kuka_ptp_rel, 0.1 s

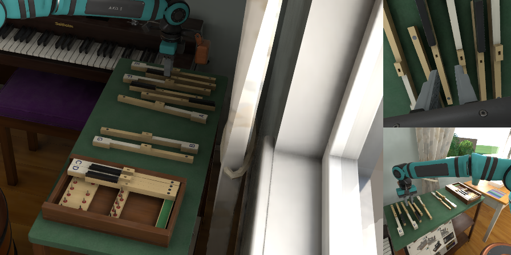R joints -14 22 81 0 77 34, 847 188 92, 0 -1 -100, 35 94 -1, 24. Camera 578 -1300 1137, 18 74 -65, 98 -17 9

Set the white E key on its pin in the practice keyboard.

PTP_REL {A1 -1.08, A2 1.48, A3 -1.77, A4 -0.01, A5 0.29, A6 1.08}
